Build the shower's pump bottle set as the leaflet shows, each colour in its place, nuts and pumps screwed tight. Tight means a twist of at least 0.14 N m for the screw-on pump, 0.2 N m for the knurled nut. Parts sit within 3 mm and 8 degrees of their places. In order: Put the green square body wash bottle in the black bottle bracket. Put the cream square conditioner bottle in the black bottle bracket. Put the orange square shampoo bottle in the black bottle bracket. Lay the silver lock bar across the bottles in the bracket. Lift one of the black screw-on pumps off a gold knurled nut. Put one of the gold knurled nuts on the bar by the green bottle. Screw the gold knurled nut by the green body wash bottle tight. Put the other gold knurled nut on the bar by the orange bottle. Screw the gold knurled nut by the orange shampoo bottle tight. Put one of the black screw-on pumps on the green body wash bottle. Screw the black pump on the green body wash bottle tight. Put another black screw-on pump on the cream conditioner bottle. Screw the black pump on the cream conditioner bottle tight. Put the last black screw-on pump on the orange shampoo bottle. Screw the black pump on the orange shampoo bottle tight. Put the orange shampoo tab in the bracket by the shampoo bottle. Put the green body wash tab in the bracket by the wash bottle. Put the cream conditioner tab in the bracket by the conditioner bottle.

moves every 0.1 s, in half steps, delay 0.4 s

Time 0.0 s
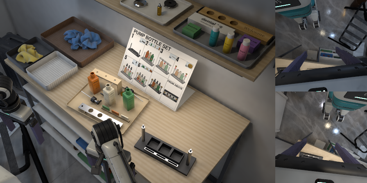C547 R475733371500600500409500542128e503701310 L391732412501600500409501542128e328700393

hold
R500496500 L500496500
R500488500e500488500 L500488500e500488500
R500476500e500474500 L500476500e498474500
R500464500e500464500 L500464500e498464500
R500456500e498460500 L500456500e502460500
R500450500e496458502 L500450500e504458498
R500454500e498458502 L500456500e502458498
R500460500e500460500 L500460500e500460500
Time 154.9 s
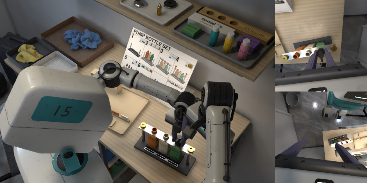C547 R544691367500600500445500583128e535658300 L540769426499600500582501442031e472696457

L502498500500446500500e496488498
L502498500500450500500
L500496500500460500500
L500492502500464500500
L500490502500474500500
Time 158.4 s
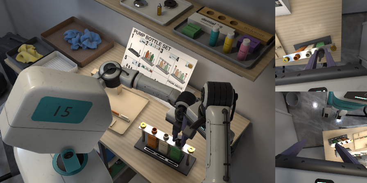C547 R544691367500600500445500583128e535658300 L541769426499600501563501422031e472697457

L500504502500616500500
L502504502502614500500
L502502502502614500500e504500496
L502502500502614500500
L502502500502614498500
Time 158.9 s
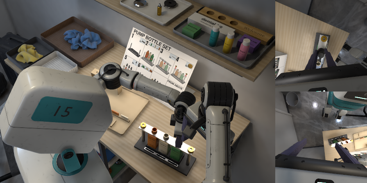C547 R544691367500600500445500583128e535658300 L540769425500600501458501409031e472700458

L502502500500614498500
L500504500500616500500
L500504500502616500500
L500504500502614498500
L500504500500614500500
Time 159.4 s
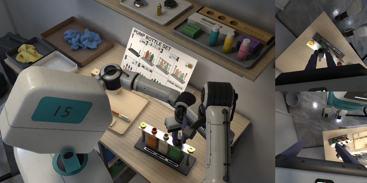C547 R544691367500600500445500583128e535658300 L539769426501600500400501496031e472701458

L500504500500616500500
L500504500500616500500
L500504500500614500500
L502504500502606500520
L502504500502566500500
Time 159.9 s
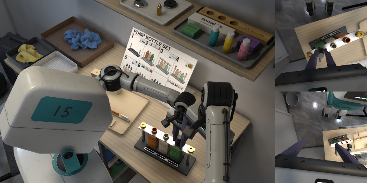C547 R544691367500600500445500583128e535658300 L539769427502600499452501588031e472703459

L500504500500522500500
hold
hold
hold
L500498500
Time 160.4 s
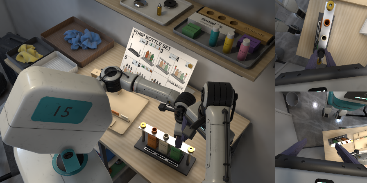C547 R544691367500600500445500583128e535658300 L540769427501600498524501597031e472704459

hold
hold
hold
L500486500500450500511
L500474500500402500500
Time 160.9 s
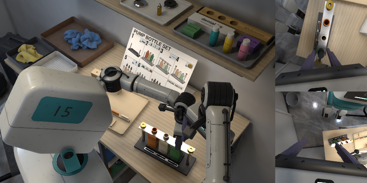C547 R544691367500600500445500583128e535658300 L540770427501600499524501597051e472704459

L500474500500388500500e500476496
L498484498500386502500
L500492500500386500500
L498498500500386500500
L498500500500386500500
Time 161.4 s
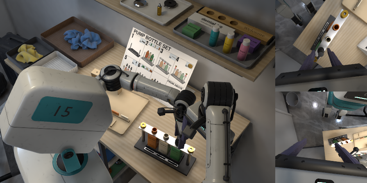C547 R544691367500600500445500583128e534658301 L539765427501600499465501594062e472701458

L500500500500386500500
L500500500500386500500
L500500500500386500500
L500500500500384500500
L500500500500384498500e498486500
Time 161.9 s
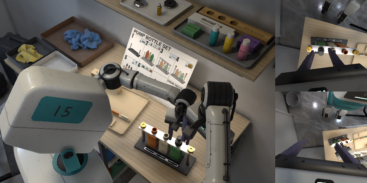C547 R544691367500600500445501583128e534658301 L539764426501600501401501511062e472699458

L500500500500386498500
L498500502500386500500
L500500502500386500500
L500498500500386500500
L498498500500386500500
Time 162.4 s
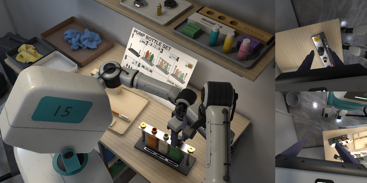C547 R544691367500600500445500583128e535658300 L540764425500600502446501416062e472696457

L498498500500386500500
L500500500500386500500
L502500500502386500500e498482494
L502498500502386500500
L500498500500386500500
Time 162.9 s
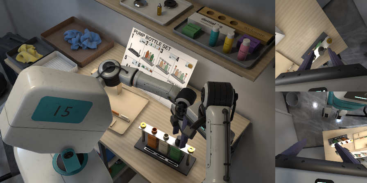C547 R544691367500600500445500583128e535658300 L540764426498600501551501414062e471694457

L500506500500386500500
L500512500500386500484
L498520500500386500500
L498522498500394500464
L498514500500434500500
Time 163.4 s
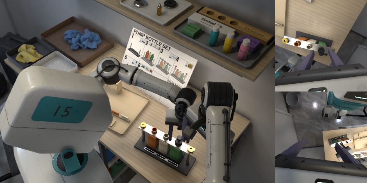C547 R544691367500600500445500583128e535658300 L540764427498600499600502496062e471691456

hold
L500500500500498500500
L500500500500508500500
L500500498500546500493
L500502500500588500504
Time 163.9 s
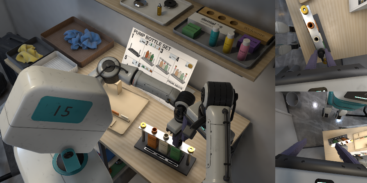C547 R544691367500600500445500583128e535658300 L539768427499600499569501572031e471690456

L500502498500604500500
L500504498500606500500
L500504498500606500500
L500502498500608500500
L500504498498608502500
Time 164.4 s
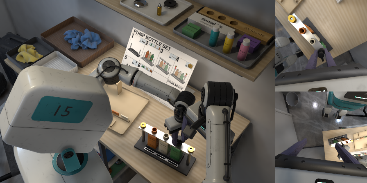C547 R544691368500600500445500583128e535658300 L540768427499600499597501525031e471692456

L498504498498606502500
L498504498500606500500e500506502
L498504498500608500500
L498504500500608502500
L498504500498608502500
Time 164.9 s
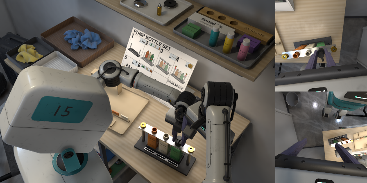C547 R544691367500600500445500583128e535658300 L541768426498600501578502437031e472695457

L496506500498606502500
L496506502500606502500
L496506502500608502500
L496504502500606502500
L498504502500606502500
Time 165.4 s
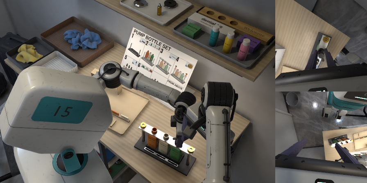C547 R544691367500600500445500583128e535658300 L540768425500600502476502403031e472698458

L498506500500608502500
L498506500500608502500
L498504502500606502500
L498504502500606502500
L500506502500608502500
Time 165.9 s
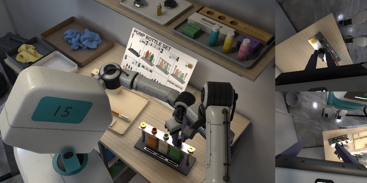C547 R544691367500600500445500583128e535658300 L539769426501600501404502471031e472700458

L500506500500608502500e500498498
L500506502500606502500
L500504502500606502500
L500504502500606500500
L498504500502608500500
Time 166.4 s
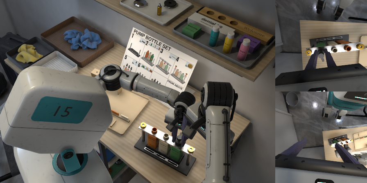C547 R544691367500600500445500583128e535658300 L539769426502600499426502568031e472701458

L498506500502600500519
L500504502500560502500
L500504502500520502500
hold
hold
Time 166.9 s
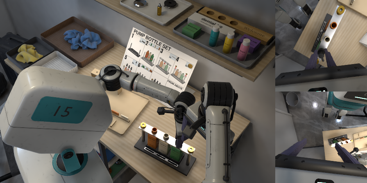C547 R544691367500600500445500583128e535658300 L539769427501600499518501598031e472703459

hold
L502488500500454500512
L502476498500410500500
L500476498500396498500
L498484500500396498500
